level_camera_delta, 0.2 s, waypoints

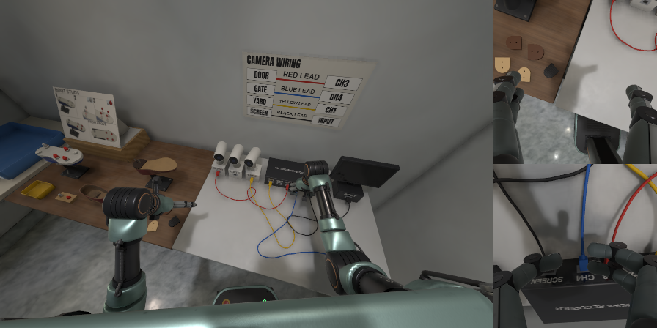R 266 706 414, 4 99 14, -96 0 29, 28, tips 0 -23 129, 12 22 130, -12 22 130. L -269 551 275, -2 91 42, 100 0 6, 126, tips 0 75 145, 12 -74 147, -12 -74 147. Base. Camera 786, 0 76 65, 100 0 0

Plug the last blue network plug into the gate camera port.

R525497447500530499499t500500500i500500500m500500500 L500500500500500500500i500500500m500500500 B500500500
